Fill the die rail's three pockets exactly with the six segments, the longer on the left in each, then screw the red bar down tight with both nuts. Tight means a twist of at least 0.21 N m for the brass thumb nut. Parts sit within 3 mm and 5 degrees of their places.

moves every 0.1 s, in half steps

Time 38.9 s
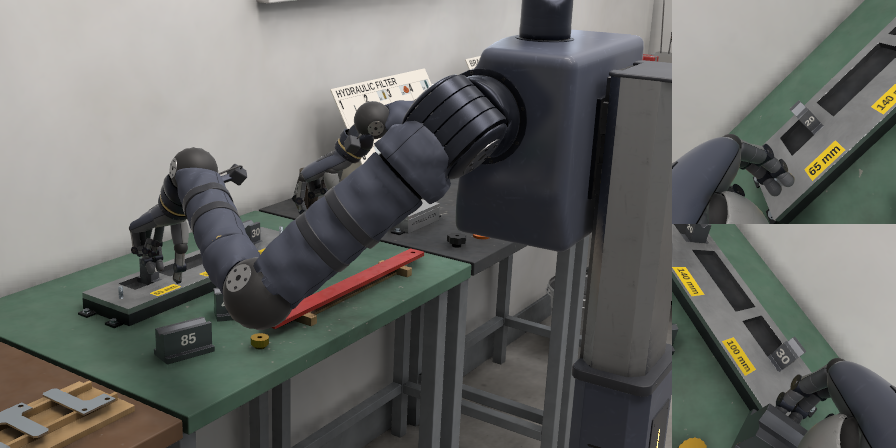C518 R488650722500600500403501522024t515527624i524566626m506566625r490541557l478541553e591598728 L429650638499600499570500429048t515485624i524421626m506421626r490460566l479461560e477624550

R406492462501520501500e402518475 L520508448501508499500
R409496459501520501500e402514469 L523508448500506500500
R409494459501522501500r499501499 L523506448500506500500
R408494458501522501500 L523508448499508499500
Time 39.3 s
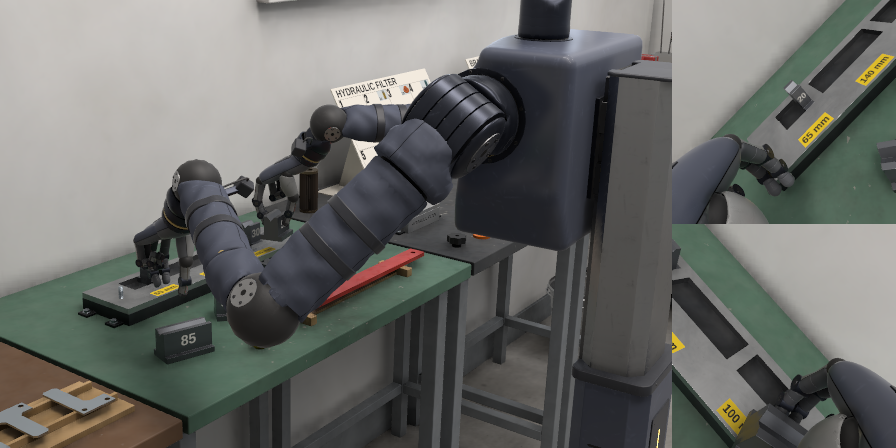C518 R467650714500600500407500537024t515527624i524566626m506566625r490542557l478542551e569601721 L434652627499600500567501425048t515485624i524421626m506421626r490460566l479461560e480625537

R408494458501520501500 L520508448499508499500
R406496459500520500500 L520508451501506499500
R408496461500520500500 L520506457501506499500
R415498462501520501500 L515504464
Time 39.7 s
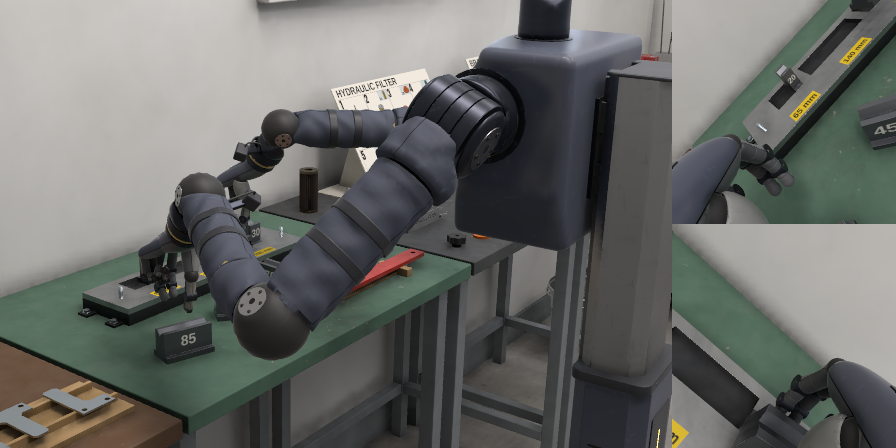C518 R447651705501600499414501551024t515527624i524566626m506566625r490542556l478542551e548601707 L438654617500600500563500422048t515485624i524421626m506421626r490460566l479461560e483623525

R425502467501518501500 L514502471500504500500
R450516479501512501500 L512502475500504500500
R476524489 L510504479
R496518498 L507500490500502500500
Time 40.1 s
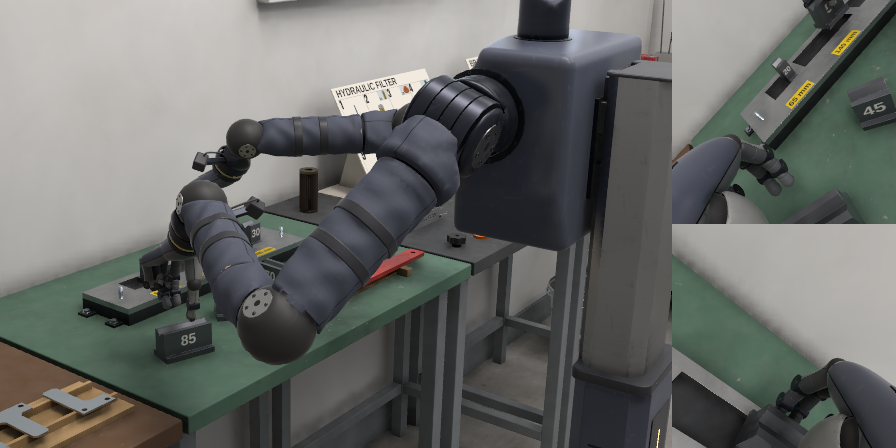C518 R435654700501600499419501559024t515527624i524566626m506566625r490542556l478542551e536600695 L440655611500600500561500421048t515485624i524421626m506421626r490460566l479461560e485621519

R500502500501500501500 L506498497
hold
hold
hold
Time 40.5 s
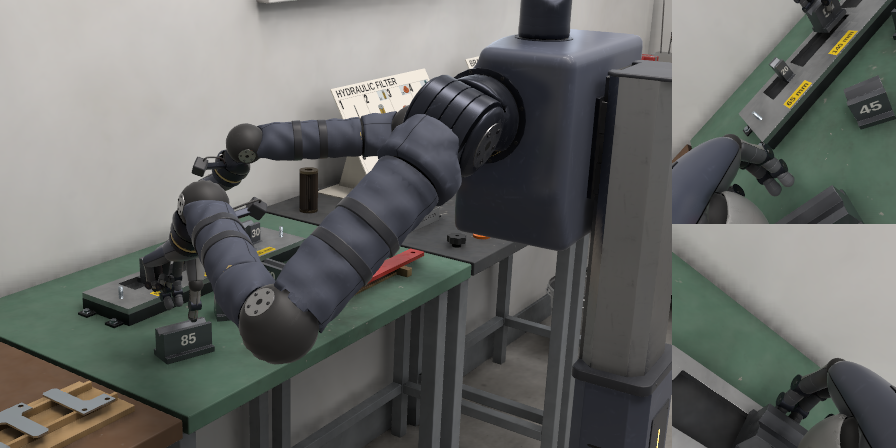C518 R435655700500600500419500559024t515527624i524566626m506566625r490542556l478542551e536600694 L441654611500600500560500420048t515485624i524421626m506421626r490460566l479461560e485621519

hold
R504498502501500501500
R504502502501498501500
R504506502501498501500
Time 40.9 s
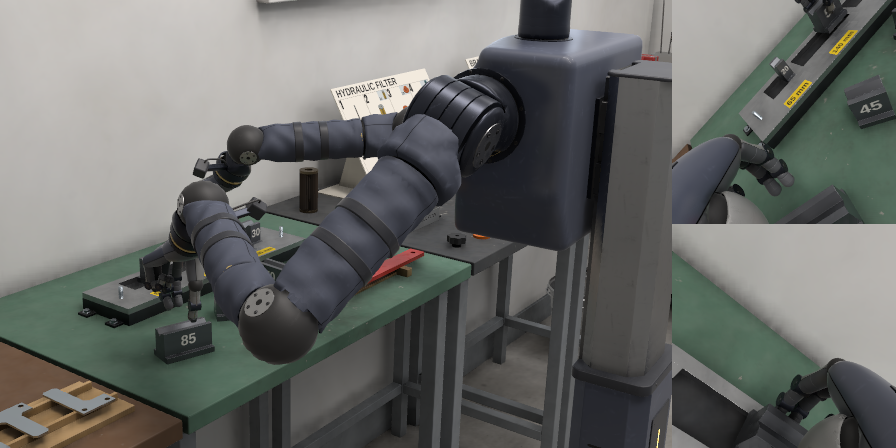C518 R435656700500600500419499558024t515527624i524566626m506566625r490542556l478542551e536601694 L441654611500600500560500420048t515485624i524421626m506421626r490460566l479461560e485621519

R503506500
R503506500
R503506500
R504506502
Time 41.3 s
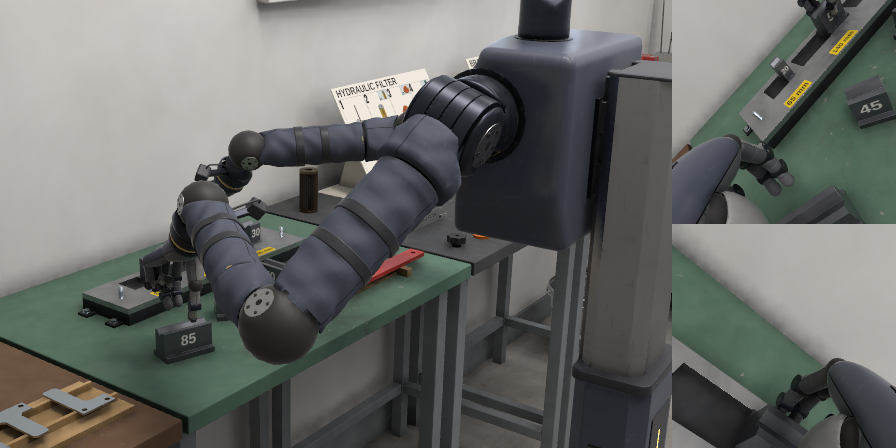C518 R436659701499600501419499558024t515527624i524566626m506566625r490542556l478542551e537602694 L441654611500600500560500420048t515485624i524421626m506421626r490460566l479461560e485621519

R504502502
R501498501
hold
hold
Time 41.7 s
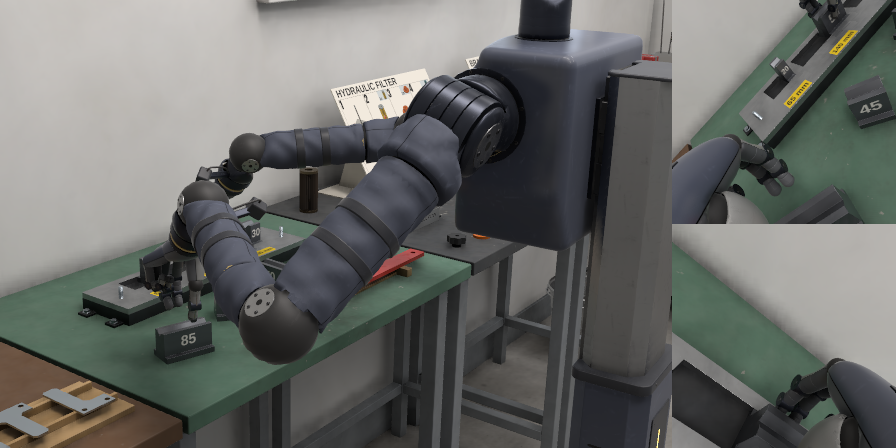C518 R436659701499600501419499558024t515527624i524566626m506566625r490542556l478542551e537602694 L441654611500600500560500420048t515485624i524421626m506421626r490460566l479461560e485621519

hold
R503500500t501517495i499490497m500491497 L500522500t500495500i500505500m500506500
Rt500501500i500500501m500499500e498494504 L500544500
Rt500499500i500502500m500501500 L501546499t500495500i500505500m500506500
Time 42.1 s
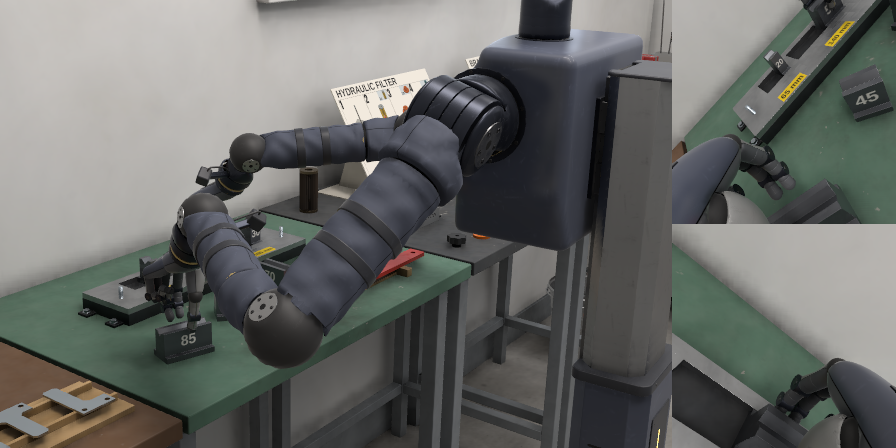C518 R436659701499600501419498558027t515526624i524567626m506567626r490542556l478542551e537602694 L440660611500600500560500420039t515481624i524426626m506427626r490460566l479461560e487622519

Rt500498500i500503500m500503500 L501538499t500496500i500506500m500506500
R503492500t500497499i500503499m500504499 L501524501t500496500i500506500m500506500
R501482501t500492499i500507499m500508499r500499502l500499501 L501512501t500496500i500506500m500506500
R500472500t500490500i500509500m500510500r501497503l501497503 Lt500496500i500506500m500506500
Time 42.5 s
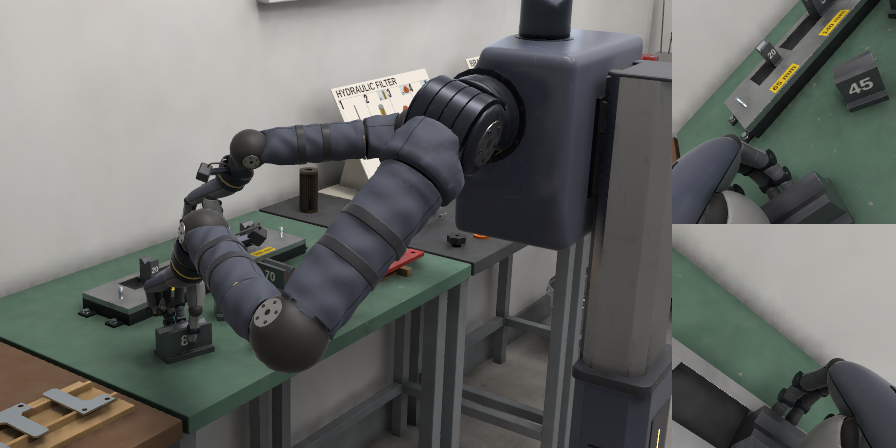C518 R436657701499600501419499558038t515520624i524573625m506573625r490542557l478541552e537601695 L441665611500600500560500420029t515476624i524432626m506433626r490460566l479461560e488624519

R503466500m500507500r500498506l501498505 Lt500496500i500506500m500501499
R514462503t500496501i500504500r500499504l501499503 Lt500499500i500502500m500502499
R527466508500498500500r500500503l500500502 Lt501487497i499507498m500508497r500500499l500500499
R541476511r500500502l500500502 L501500499t502474491i498513495m499515494r500500497l500500497
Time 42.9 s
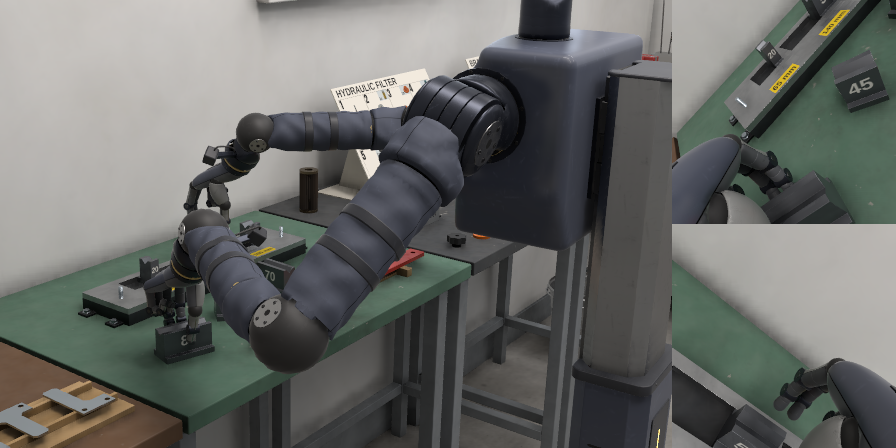C518 R440650702499600501418498557049t515514625i524578625m506579625r490540562l478539556e540600700 L441665611500600500560500420025t515474624i524434626m507434626r490460565l478461559e488624519

R550488516499496499500t500501500r500500502 Lt504465486i497519493m499519492l501500497
R553494516499496499500r500500502 Lr500500497
R553496516500496500500r500500502l501500502 Lm499519492r500500497l501499498
R555496514499496499500r500500502 Ll501499498
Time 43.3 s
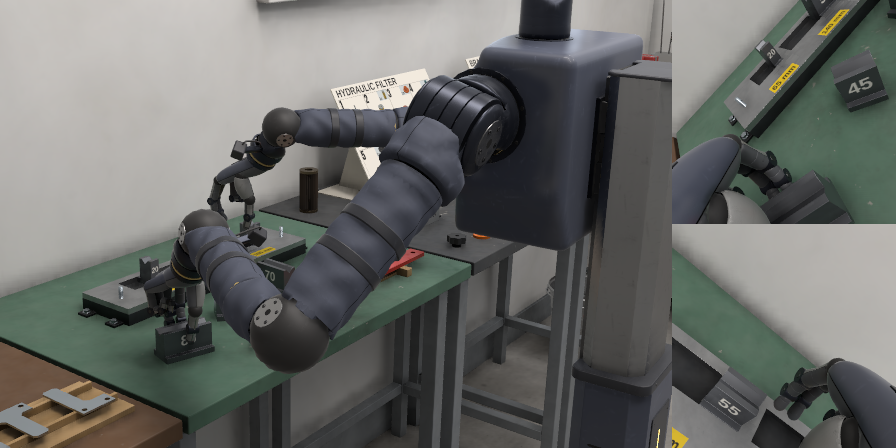C518 R451648706499600501417498555049t515515625i524579625m506579625r490540565l479539558e550602709 L441665611500600500560500420024t515473624i523434625m506434625r490460561l479460556e488624519

R553494516499496499500r500500502e548498537 L500496500r500500497l500500498
R552494514l500500501e547494535 L499478501r500500497l500500498
R552496514500496500500 L498456510500498500500
R555496514 L492436535501496501500t503466486r500499498l500499498
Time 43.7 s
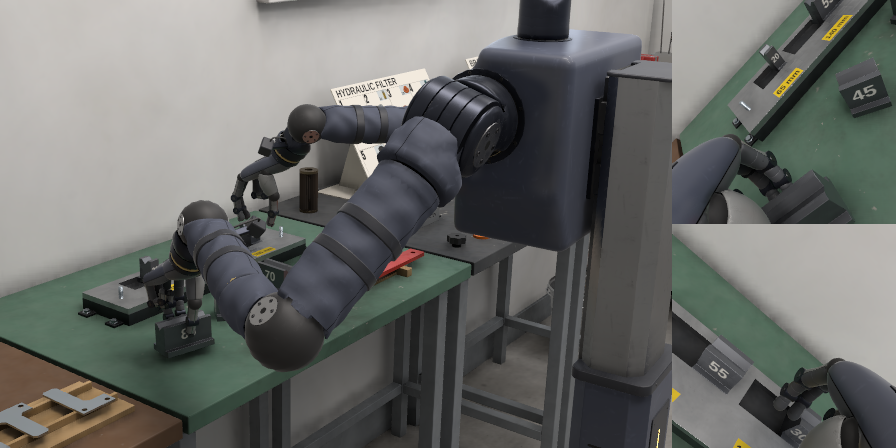C518 R462647709499600501415498553049t515515625i524579625m506579625r490540566l479539559e561601717 L440661612500600500561500421024t516474624i523434625m506435626r490460559l479460553e487623520

R556494516499496499500 L488426563501492501500
R556494519499496499500 L485442586500490500500
R555496517499496499500 L482460597500490500500r500499498l500499499
R553496516 L480472601500490500500
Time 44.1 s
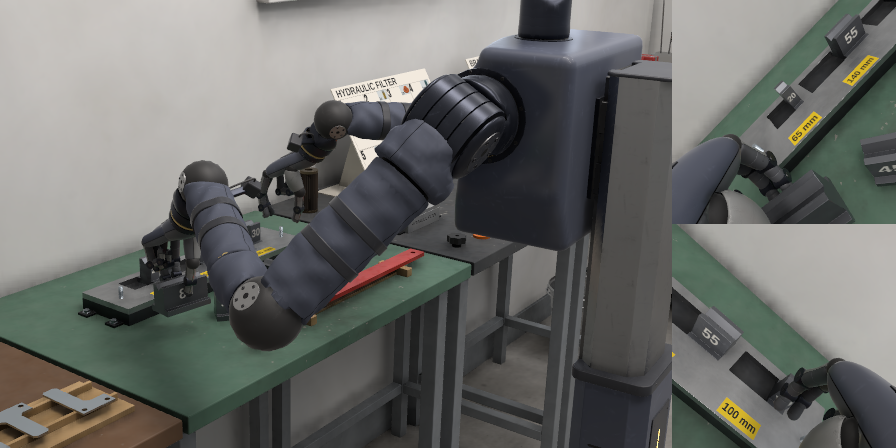C518 R474646712499600500414499551049t515515625i524579625m506579625r490540566l479539559e573601722 L436651631501600500566499425024t516474624i523434625m506435626r490459557l478459552e480625538

R555494514500496500500 L482472600501488501500
R555494514500496500500 L483472599501488501500t502466486r499498499l500500499
R556494516499496499500 L483472599500490503500
R556492516 L483470601500490503500
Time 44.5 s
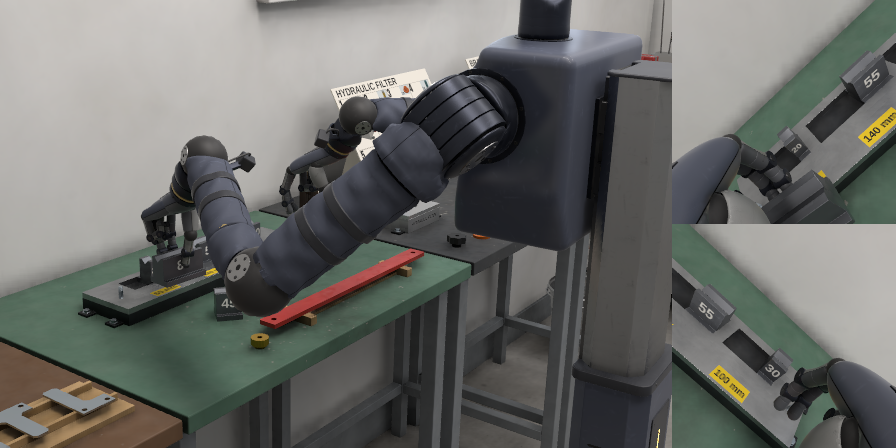C518 R486645716500600500412500548049t515515625i524579625m506579625r490540566l479539559e584600726 L432647653500600500572499431024t515473624i523434625m506435626r490457556l478458551e476624561

R555494514500496500500 L482472600501488501500
R553494513500496500500 L482472600501488501500
R553494513500496500500 L482474597501488501500
R551494513 L485484592501490501500
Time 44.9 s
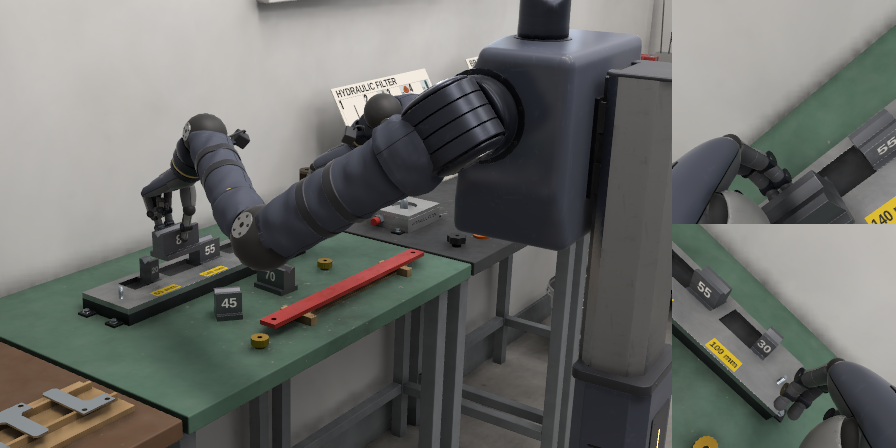C518 R497644719500600500411499546049t515515625i524579625m506579625r490540566l479539559e596597728 L427644674501600500578499438024t515473624i523434625m506435626r490457556l478459551e476616584

R548494513499498499500e546476508 L486500582501492501500
R539496510499498499500 L490524559501494501500
R528496506500498500500 L493540537
R525496504500498500500 L495546515501498501500
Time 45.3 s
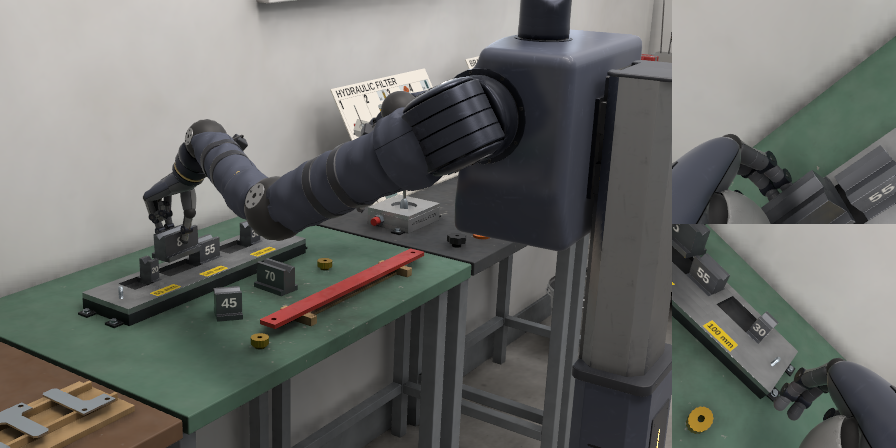C518 R504644722500600500411500545049t515515625i524579625m506579625r490540566l479539559e605593730 L425651686501600499580499440024t515473624i523434625m506435626r490457556l478459551e479610598

R525494504500498500500 L498536504
L501518499
hold
L501490499
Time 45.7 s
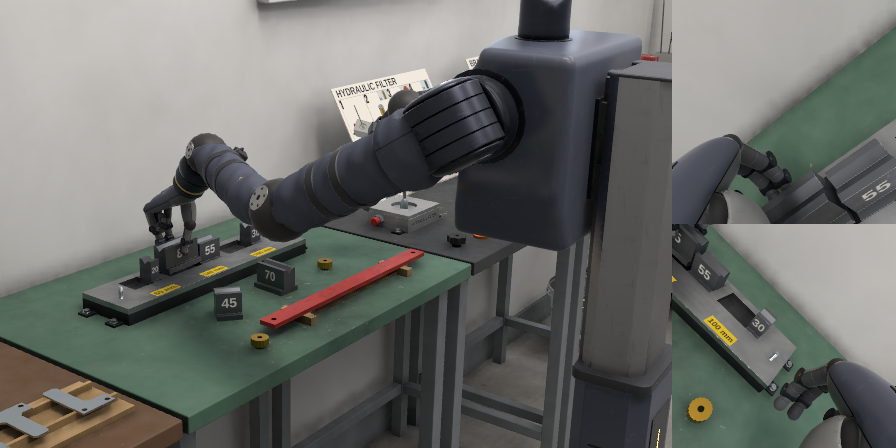C518 R507643722500600500410500544049t515515625i524579625m506579625r490540566l479539559e608591730 L425655687501600500580499441024t515473624i523434625m506435626r490457556l478459551e481610600

hold
hold
L503492503500502503500
R504498499 L505492509498504504500
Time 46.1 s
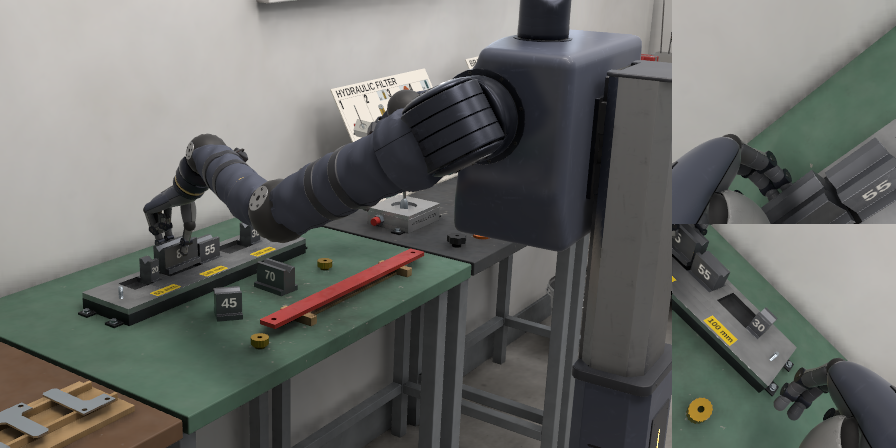C518 R507643722500600500410500544049t515515625i524579625m506579625r490540566l479539559e608591730 L425656687500600500580500440024t515473624i523434625m506435626r490457556l478459551e481611599

L507494507499504501500
L504496502
L501500499t501466486e496496498
L501504499e494494497
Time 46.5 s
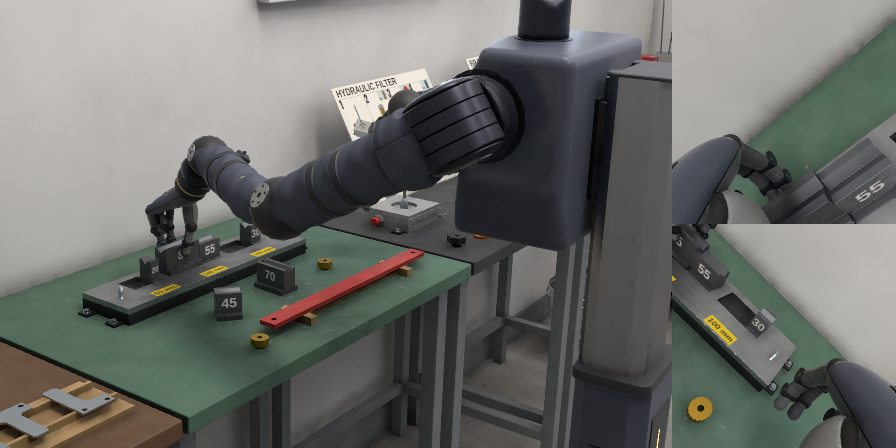C518 R507643722500600500410500544049t515515625i524579625m506579625r490540566l479539559e608591730 L425657688499600499579500439024t514473624i523435625m506435626r490457556l478459551e481610600

L501502499e494494497
L500502497e494494497
L500506497e497498497
L500508497e499500499
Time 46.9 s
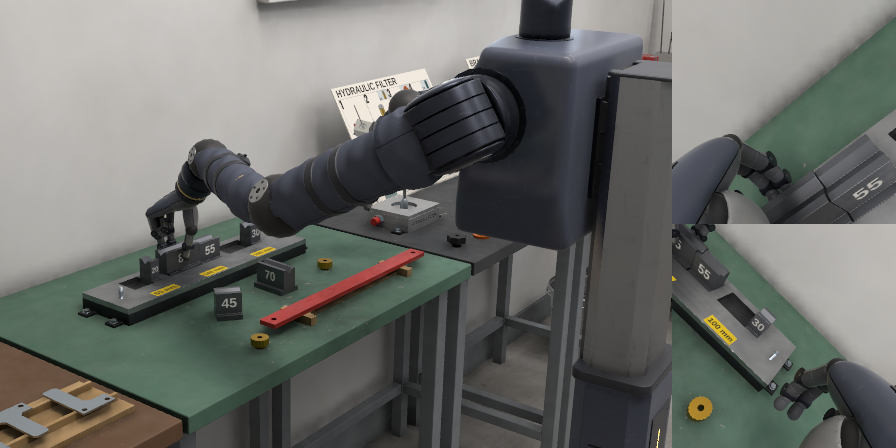C518 R507643722500600500410500544049t515515625i524579625m506579625r490540566l479539559e608591730 L425659687499600499579500439024t514474624i523435625m505435626r490457556l478459551e480609600

hold
hold
R501498499
hold
R500498497500498500500 L501500499t501474491i499514496m500514494
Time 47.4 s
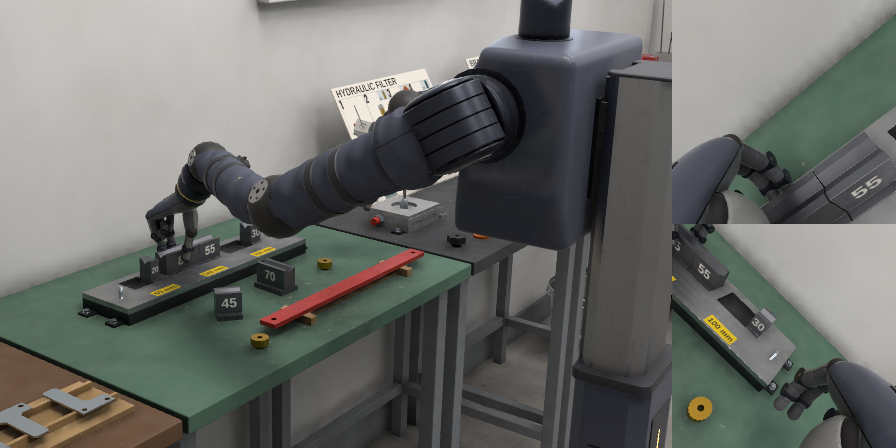C518 R507643722500600500410500544049t515515625i524579625m506579625r490540566l479539559e608591730 L425659688499600499579500439024t514474624i523435625m505435626r490457556l478459551e480609600

R492500488500490500500 Lt500491498i500505499m500505499
R484504480500482500500 Lt500501500i500499500m500499500
R477508472500476500500 Lt500502500i499498500m500498500
R474508470500472500500 L501498499t500503500i499497500m500497500
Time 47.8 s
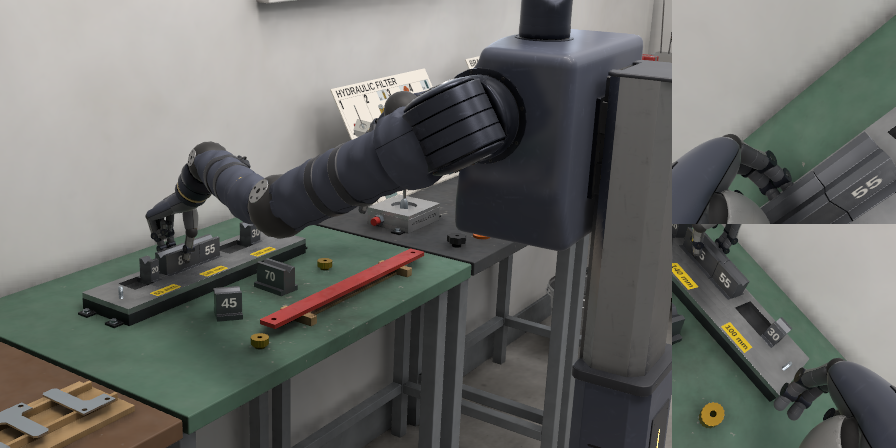C518 R504644718500600500406500533049t515515625i524579625m506579625r490540566l479539559e606592730 L425659688499600499579500439028t514476625i523433626m506433626r490457556l478459551e480609600

R471508467500468500500 L500486497t500503500i500496500m500496500
R468510464501464501500 L502472496t500510499i500489499m500489499r500502504l501501504
R467510462501464501500 L506456492500504500500t500508500i501491500l500501503
R467510462500464500500 L512448483500508500500r500502507l501502506
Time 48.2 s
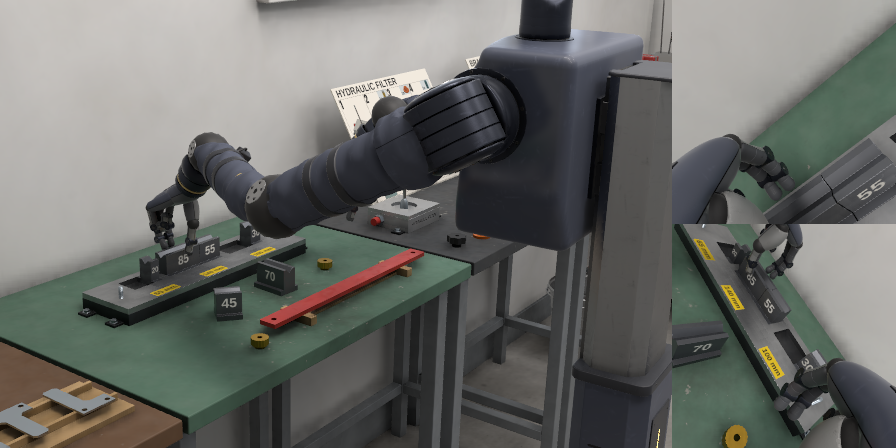C518 R497646711500600501400500508049t515515625i524579625m506579625r490540566l479539559e599595729 L426654687499600499578500438045t514484624i523424625m506424626r490458559l478459553e478609598

R467510462500464500500 L524456467500516500500i501498500r500500504l500501503
R466508461499464501500 L532474453499522499500t501500500r500500504l500500503
R466508461499464501500 L540492446499526499500m501500500l500500502
R467510462500464500500 L541504445500528497500r500500502
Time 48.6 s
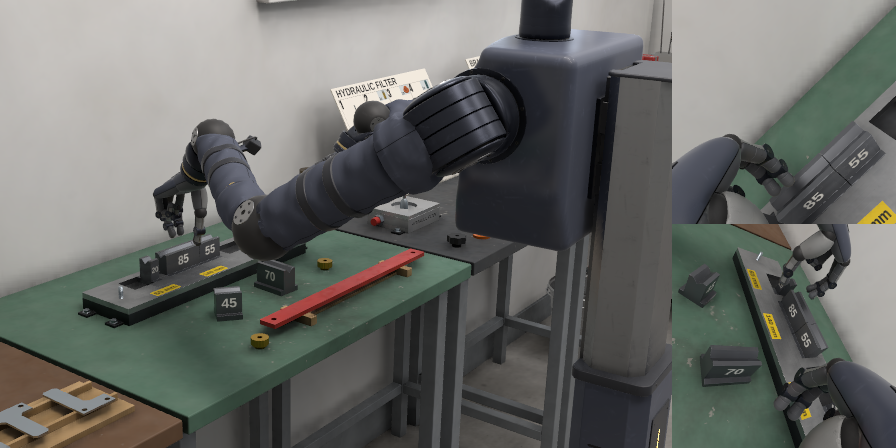C518 R490649702500600500402500480049t515515625i524579625m506579625r490540566l479539559e590597728 L433647678499600499568501427049t515485624i524422625m506421625r490459564l478460557e475615586

R468510464500464500500 L541514445500528497500r500500502e491528426
R467510462500464500500e452502490 L540516446499528499500l501500501
R467510462500464500500 L541516445499528499500r500501501l501500501
R467508462500466500500 L541516445500528497500r500501501
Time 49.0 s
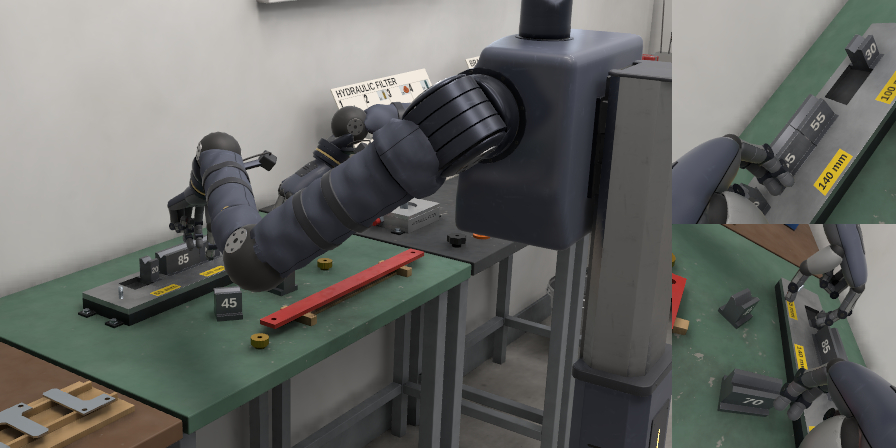C518 R483651694500600500411500455049t515515625i524579625m506579625r490540566l479539559e580598726 L441650666499600499552500415048t515485624i524422625m507421625r490459565l479461559e474620570

R467510462500466500500 L541516445500528497500
R468510464500464500500 L538514447501526499500
R471508467499468501500 L534514451501524499500
R474506470499472501500 L531512457499522499500
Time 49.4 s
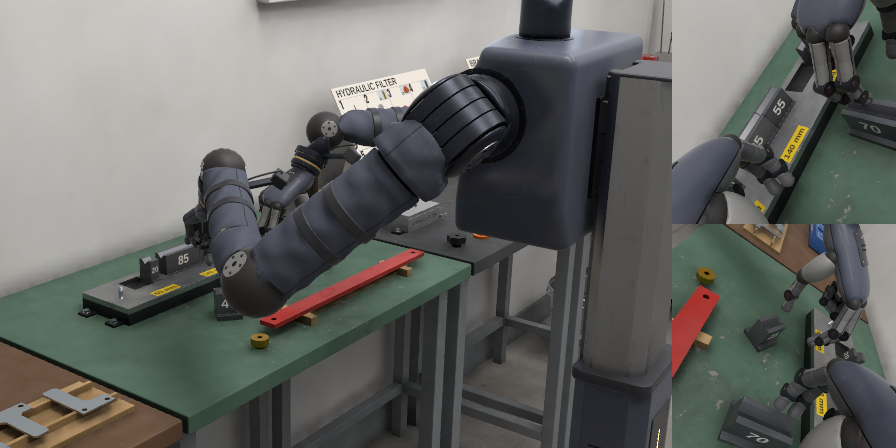C518 R476653686500600500425500434049t515515625i524579625m506579625r490540566l479539559e569600721 L450653655499600501534501406048t515485624i524422625m507421625r490460566l479461559e475623556

R477506475501476501500 L525508468499516499500
R482506481501480501500 L518506478499510499500
R490504490500488500500 L510504488500506497500
hold
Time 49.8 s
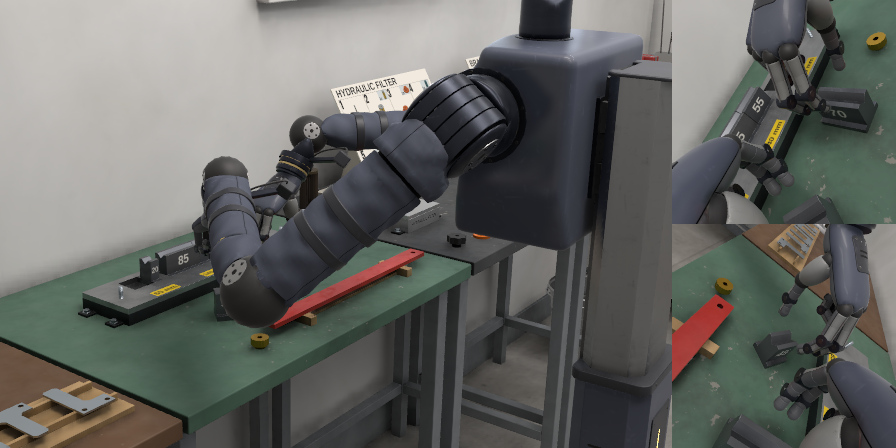C518 R472654682500600500436500423049t515515625i524579625m506579625r490540566l479539559e562601717 L454655649500600500526500403048t515485624i524422625m507421625r490460566l479461559e476623550

R500500500 L501500501500500500500
hold
hold
hold
hold
